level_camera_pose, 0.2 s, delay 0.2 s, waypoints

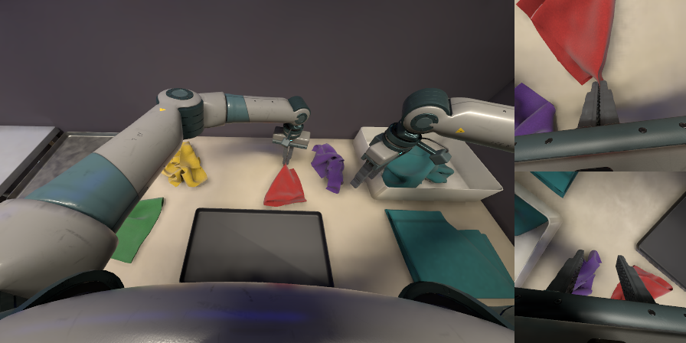R 339 499 313, 0 100 0, -88 0 -47, 60. L 123 630 487, 0 100 0, -97 0 25, 2. Base. Camera 679, 0 83 57, 100 0 0
R585625328500600500412500453060 L531658372500600500403500525002 B500500500

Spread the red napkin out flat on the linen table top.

R585625328500600500412500453061 L531655372500600500403500525002
